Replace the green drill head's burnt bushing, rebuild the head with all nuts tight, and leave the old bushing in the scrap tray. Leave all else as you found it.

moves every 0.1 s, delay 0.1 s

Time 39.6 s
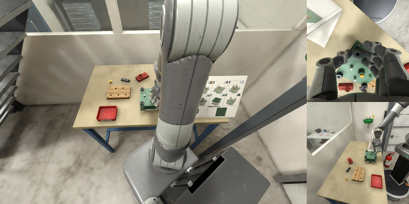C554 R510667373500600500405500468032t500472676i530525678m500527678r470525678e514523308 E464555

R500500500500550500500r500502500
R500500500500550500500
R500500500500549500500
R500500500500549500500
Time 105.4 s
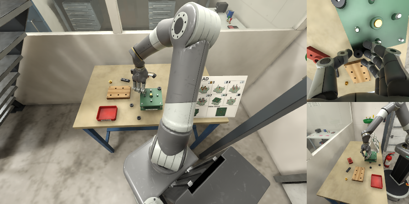C554 R477667403500600500468500405033t500472676i530522677m500529678r470521677e524539339 E464555

R500500500500545500500
R500500500500553500500m500501500
R500500500500555500500
R500500499500554500500i500502500m500497500r500503501e488496496
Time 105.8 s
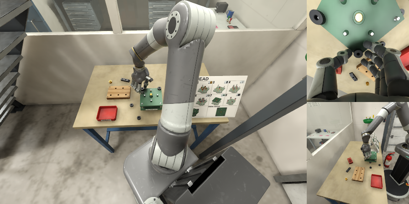C554 R477667403500600500411500455036t500472676i530522677m500531678r470521677e518537337 E464555

R500500499500554500500
R500500500500555500500i500501500m500497500
R500500500500554500500m500498500
R500500500500554500500r500501500
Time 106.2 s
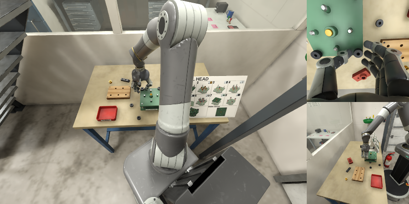C554 R477667403500600500404500526033t500472676i530524677m500528678r470523678e512535335 E464555

R500500500500554500500
R500500500500554500500
R500500500500554500500
R500500500500554500500
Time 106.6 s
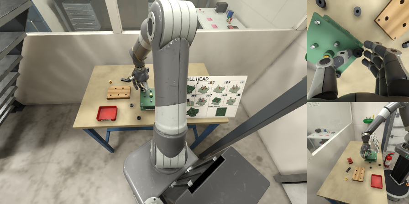C554 R477667403500600500455500589032t500472676i530524677m500527678r470524678e506534333 E464555

R500500500500554500500e491499497
R500500500500554500500
R500500500500554500500
R500500500500554500500
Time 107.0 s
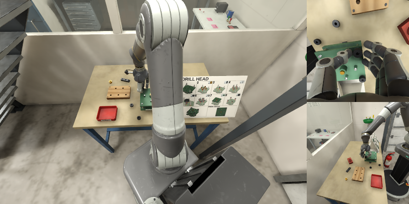C554 R477667403500600500536501593032t500472676i530524677m500527678r470524678e501534332 E464555

R500500500500554500500
R500500500500554500500i500501501
R500500500500554499500m500499500r500501500
R500500500500554499500
